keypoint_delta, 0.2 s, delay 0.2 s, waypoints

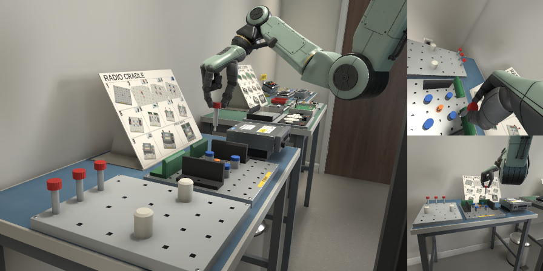R 45 136 938, -3 100 0, -93 -3 -35, 9, tips 19 37 149, 21 76 150, 8 54 76, -13 52 67. Base. Camera 1157, 1 24 97, 100 -5 0

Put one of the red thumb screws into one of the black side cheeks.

R554565541492500498512500498t502520494i503481494m500499501r500499501 B500500501
